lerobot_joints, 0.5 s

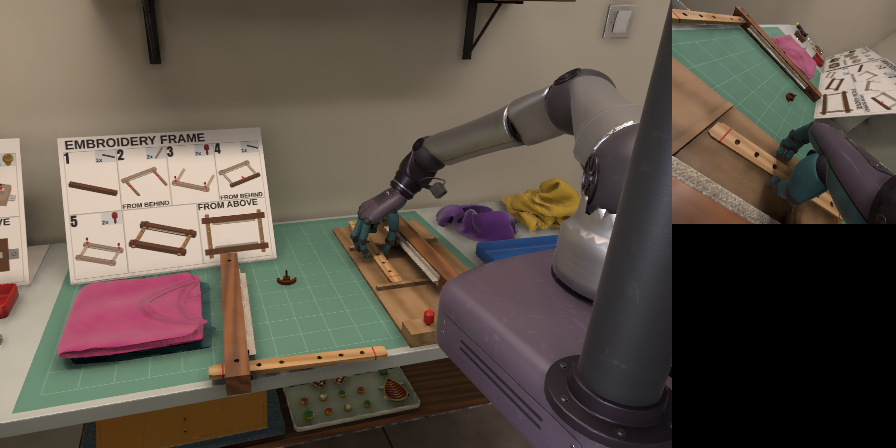R joints 35 88 54 54 -22 57 -98, 661 -26 34, 6 0 -100, 7 100 0, 31, tips 15 24 124, 23 70 126, 6 70 126, -10 40 66, -22 39 59. Torso joints 771. Base. Camera -244 441 538, 85 -35 -40, -37 -93 2
{"j1.pos": 35.2, "j2.pos": 87.8, "j3.pos": 54.0, "j4.pos": 53.5, "j5.pos": -22.3, "j6.pos": 56.8, "j7.pos": -97.8, "grip.pos": 32, "thumb_x.pos": 15.2, "thumb_y.pos": 24.0, "thumb_z.pos": 124.1, "index_x.pos": 23.5, "index_y.pos": 70.2, "index_z.pos": 125.9, "middle_x.pos": 6.4, "middle_y.pos": 70.1, "middle_z.pos": 125.7, "ring_x.pos": -9.8, "ring_y.pos": 40.1, "ring_z.pos": 66.3, "little_x.pos": -21.6, "little_y.pos": 39.4, "little_z.pos": 59.2, "t1.pos": 771.2, "forward.pos": 0.0, "left.pos": 0.0, "turn_left.pos": 0.0}

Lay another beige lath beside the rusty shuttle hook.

{"j1.pos": 34.8, "j2.pos": 88.7, "j3.pos": 53.8, "j4.pos": 52.6, "j5.pos": -22.4, "j6.pos": 56.6, "j7.pos": -98.2, "grip.pos": 33, "thumb_x.pos": 15.3, "thumb_y.pos": 23.8, "thumb_z.pos": 124.2, "index_x.pos": 23.4, "index_y.pos": 70.1, "index_z.pos": 125.9, "middle_x.pos": 6.4, "middle_y.pos": 70.3, "middle_z.pos": 125.8, "ring_x.pos": -9.9, "ring_y.pos": 40.2, "ring_z.pos": 66.5, "little_x.pos": -21.4, "little_y.pos": 39.4, "little_z.pos": 58.6, "t1.pos": 771.3, "forward.pos": -0.1, "left.pos": -0.1, "turn_left.pos": 0.0}
